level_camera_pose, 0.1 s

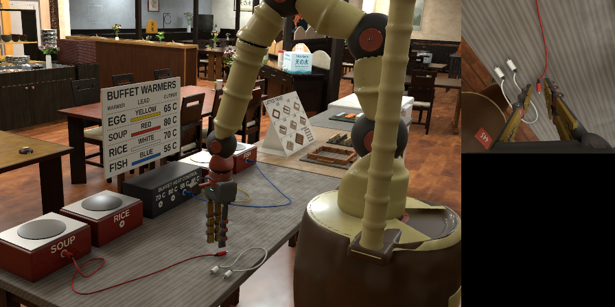R -11 614 1232, 0 100 0, -54 0 84, 27. Base. Camera 674, 1 28 96, 100 -4 0
R497653558500600500446500584027 B500500500

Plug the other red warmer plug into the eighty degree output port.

R497654558500600500445500584027
